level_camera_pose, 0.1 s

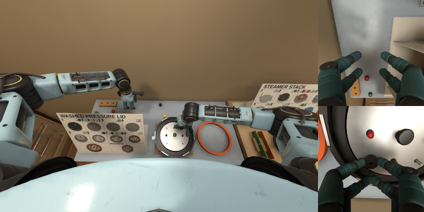R 141 639 226, -1 100 9, -100 0 -5, 18, tips 18 -17 130, 19 18 130, -19 5 126, -19 -5 126. L -171 573 339, 0 100 0, -3 0 -100, 34, tips 18 25 131, 19 -25 131, -19 -25 131, -19 25 131. Base. Head 0 60. Camera 729, 0 87 49, 100 0 0
R535660307499600509400500495018t500500500i500500500m500500500r500500500 L457643335500600500497500400034t500500500i500500500m500500500r500500500 B500500500 E500500

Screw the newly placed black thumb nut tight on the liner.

R538660306505600507416500555003t500521490i500468482m500482488r500518488 Lt500501500
